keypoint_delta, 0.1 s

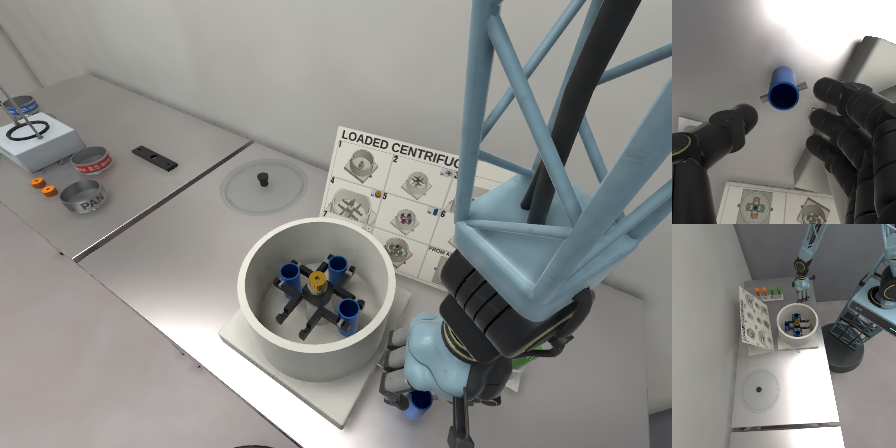R 143 498 134, 0 100 0, -96 0 28, 48, tips 0 -37 176, 30 34 178, 0 35 179, -30 34 178. Camera 640, 1 74 68, 100 -1 0

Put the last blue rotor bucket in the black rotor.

R498514500507500499498501501t500500500i500500500m500499500r500500500
